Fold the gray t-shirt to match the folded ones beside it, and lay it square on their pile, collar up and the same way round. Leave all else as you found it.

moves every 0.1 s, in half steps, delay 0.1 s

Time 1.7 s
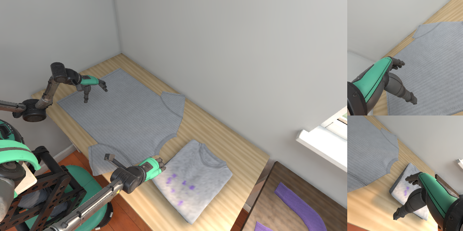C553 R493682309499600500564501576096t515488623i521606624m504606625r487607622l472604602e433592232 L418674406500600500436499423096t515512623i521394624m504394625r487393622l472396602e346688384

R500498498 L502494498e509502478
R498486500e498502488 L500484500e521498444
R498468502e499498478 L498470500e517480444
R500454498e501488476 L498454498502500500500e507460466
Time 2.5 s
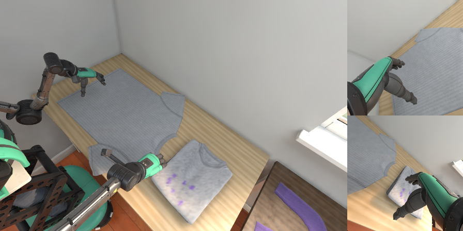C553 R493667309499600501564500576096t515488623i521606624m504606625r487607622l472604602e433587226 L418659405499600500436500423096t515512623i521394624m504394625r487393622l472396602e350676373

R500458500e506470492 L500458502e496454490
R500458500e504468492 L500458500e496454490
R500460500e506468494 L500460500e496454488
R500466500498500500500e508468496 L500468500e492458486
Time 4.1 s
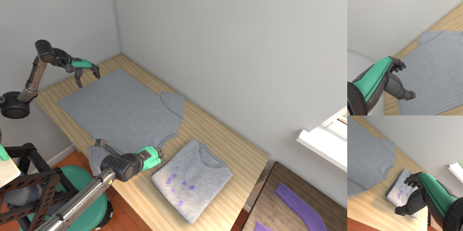C553 R490660311499600500564500576066t515506624i521587626m504588625r488588622l472594607e435577225 L413651407500600500436500423066t515494624i521413626m504412625r488412622l472406607e343664373

R470516515t500512500i500489500m500488500r500488500l500489502 L464520515t500487500i500511500m500512500r500512500l500513502e451514531
R464520517t500505500i500499500m500499500r500495500l500491501 L456526517t500496500i500501500m500501500r500505500e441516531
R457524521t501515498i500494499m500498499r500496500l500493500 L449530521t501487499i500506500m500502500r500504500l500507500e429516530
R451530523t500501500i500497500m500497500r500498500l500497500 L441536523t500499500i500504500m500504500r500503500l500501500e415512534
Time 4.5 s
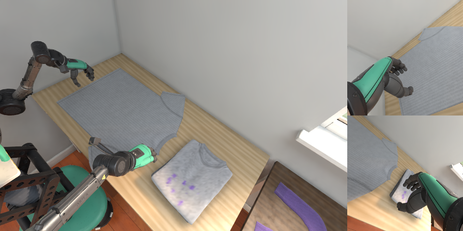C553 R483664314499600500564500576051t515516624i521581625m504582625r488580622l472583609e436578225 L405656411500600500436500423051t515485624i521419626m504418625r488420622l472418609e331667379

R447538525t500505500i500495500m500496500l500497500 L435542526498500500500t500498500m500505500l500503500e399508534
R443542527t501513498i500490499m500492499 L429550528t500498500m500501500e398512516
R439546529500498498500t500498500i500501500m500499500 L425554528t499500500m500501500e400516492
R437552529i500502500 L423562528m500501500
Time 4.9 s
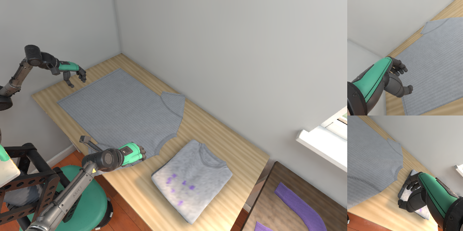C553 R472672319500600500564500577032t516526623i521572625m504575624r488578622l472580609e441584226 L391666416500600500436500423043t515481624i521424626m504422625r488423622l472421609e311670382

R435554528 L423564530
R435558528 L423568530
R437560529 L423570528498498498500t500501500
R441560527 L425570528
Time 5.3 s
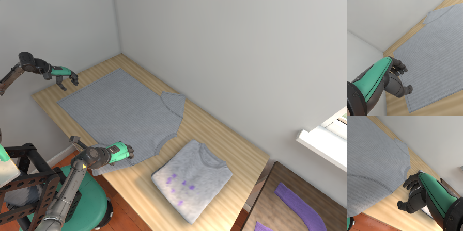C553 R457686326500600500564500577045t515517624i521577625m504577625r488578622l472580609e448596230 L374682423501600499436500423044t515482624i521424626m504423625r488423622l472421609e291671375

R445558525 L431570526
R447560523 L435568524
R453558521 L441566521
R460554517 L448562519
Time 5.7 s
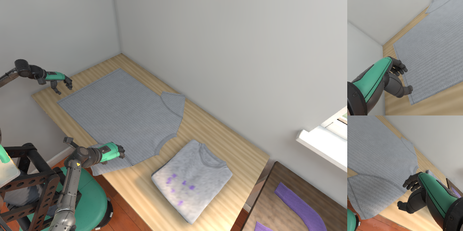C553 R447698331500600500564500577045t515517624i521577625m504577625r488578622l472580609e453611236 L361696428500600499436500423044t515483624i521424626m504423625r488423622l472421609e276669367

R464550513 L456558515
R470544511 L462552513
R474540509 L470546511
R480534510 L474538507
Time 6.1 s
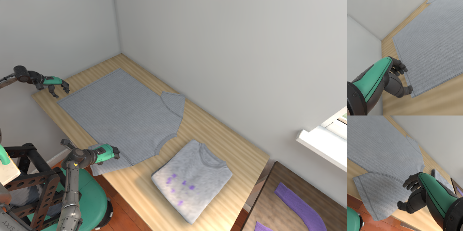C553 R440707333500600500564500577045t515517624i521577625m504577625r488578622l472580609e454621240 L353706431500600499436500423044t515483624i521424626m504423625r488423622l472421609e271666362

R484528508 L480532506
R486522506 L484526506
R490518502 L488520504
R492514502 L490516504
